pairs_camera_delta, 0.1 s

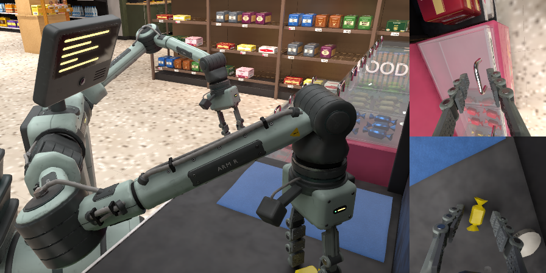R 152 191 489, 8 90 43, 37 38 -85, 52. L 97 11 1041, 30 93 22, -80 12 59, 35. Camera 1350, -1 -91 -41

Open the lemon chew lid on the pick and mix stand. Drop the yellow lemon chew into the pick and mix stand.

R: position x=+0 y=+0 z=+0 grip=-40 | L: position x=+0 y=+0 z=+0 grip=-35
